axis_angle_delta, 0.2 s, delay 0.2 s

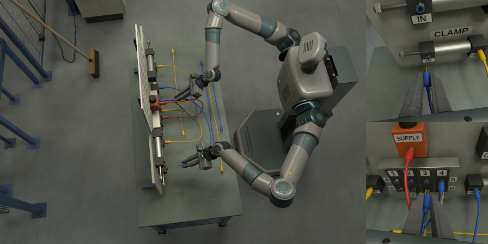R 713 -34 1077, 77 12 -63, -2 -98 -20, 14. L 712 334 1041, 71 2 -70, 3 -100 0, 14. Base. Camera 706 783 2715, -1 -38 -93, -99 11 -4

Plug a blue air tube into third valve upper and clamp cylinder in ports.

right position: 4.0 1.3 -5.4; rotation: 0.34 -0.25 0.91 1.4; gripper: 0.0
left position: 4.0 -0.2 -5.5; rotation: -0.03 -0.36 -0.93 1.2; gripper: 0.0
base: 0.0 0.0 0.0
